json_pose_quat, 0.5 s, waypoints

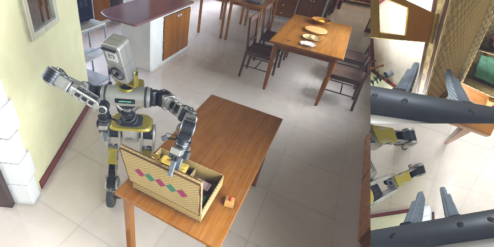R 255 -87 200, 0 0 -100, 100 0 0, 32. L 651 306 361, 41 -23 -88, -78 42 -47, 52. Base. Camera 1526 287 1287, -80 4 -60, 0 100 8
{"right": {"position": [0.255, -0.087, 0.200], "rotation": [0.000, 0.708, 0.706, 0.001], "gripper": 0.032}, "left": {"position": [0.651, 0.306, 0.361], "rotation": [0.120, -0.495, 0.835, -0.208], "gripper": 0.052}, "base": [0.000, 0.000, 0.000]}

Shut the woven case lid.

{"right": {"position": [0.255, -0.088, 0.200]}, "left": {"position": [0.617, 0.325, 0.368], "gripper": 0.051}}
